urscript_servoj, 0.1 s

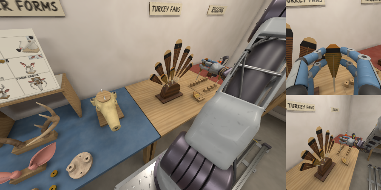R joints 76 42 99 114 70 -49, 654 -635 298, 96 -29 -3, -29 -95 -12, 34, tips 18 -26 146, 18 25 146, -18 25 146, -18 -25 147. Torso joints 430. Base. Camera 276 147 590, 65 -38 -65, -51 -86 0
servoj([1.3251, 0.7407, 1.7332, 1.9927, 1.2249, -0.8539])
rq_move(186)
set_thumb([0.018, -0.026, 0.146])
set_index([0.018, 0.025, 0.146])
set_middle([-0.018, 0.025, 0.146])
set_ring([-0.018, -0.025, 0.147])
set_torso([0.430])
set_base([0.000, 0.000, 0.0000])

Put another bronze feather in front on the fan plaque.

servoj([1.3072, 0.7019, 1.7915, 1.9559, 1.2658, -0.8437])
rq_move(215)
set_thumb([0.018, -0.020, 0.145])
set_index([0.018, 0.014, 0.143])
set_middle([-0.018, 0.015, 0.144])
set_ring([-0.018, -0.015, 0.144])
set_base([0.000, 0.000, 0.0001])
